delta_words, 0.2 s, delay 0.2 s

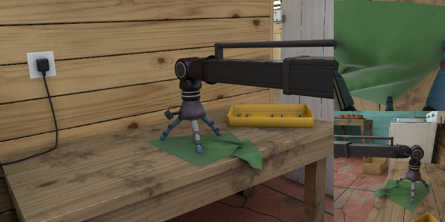R 65 346 1031, 0 100 -2, -7 2 100, 142, tips 0 -109 127, 96 56 128, -95 56 129. Camera 762, -1 22 98, 100 6 0

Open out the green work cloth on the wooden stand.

R right 40 near 67 tipnear 1 ccw 12t500500500i499499501m500500500
